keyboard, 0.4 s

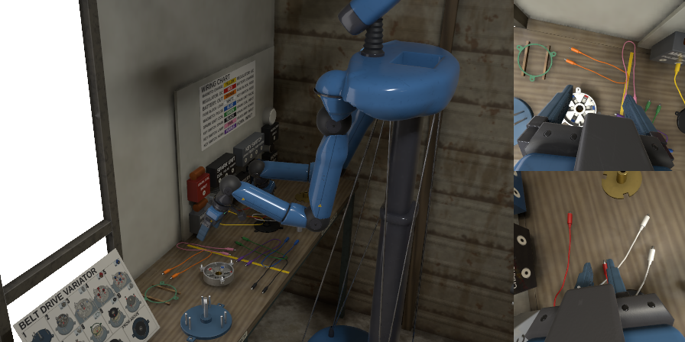R 60 1190 2336, 24 86 44, 88 0 -47, 28. L -171 1087 1881, -38 91 19, 44 0 90, 94. Base. Camera 1256, 0 41 91, 100 -1 0

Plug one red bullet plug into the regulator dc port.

R> d9 f35 s1 x7
